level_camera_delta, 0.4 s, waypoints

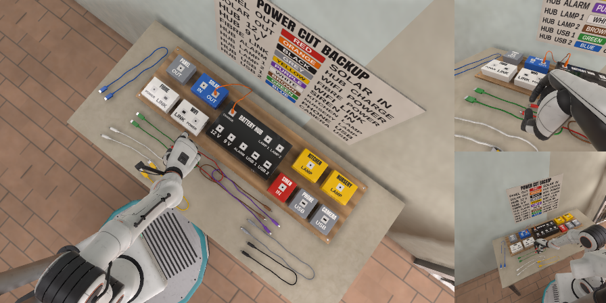R -213 1226 202, -34 90 26, 61 0 79, 8, tips 25 45 155, 25 88 157, 9 62 105, -14 57 94, -30 55 85. Base. Camera 1277, 0 99 15, 100 0 0

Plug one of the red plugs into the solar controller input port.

R500504500500500500499t500501500i500500500m500500500r500500500l500500500
